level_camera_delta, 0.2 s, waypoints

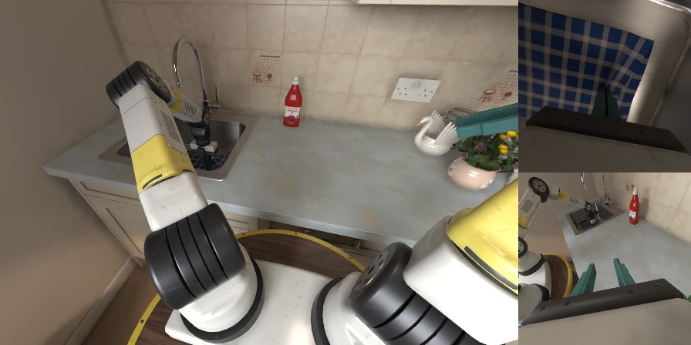R 450 229 410, -68 57 46, 56 1 83, 40. L -243 651 772, 0 100 0, 97 0 -24, 2. Head 14 41. Camera 1409, 0 66 75, 100 0 0

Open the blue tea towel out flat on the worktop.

R500500500500500500500 L500500501500500500501
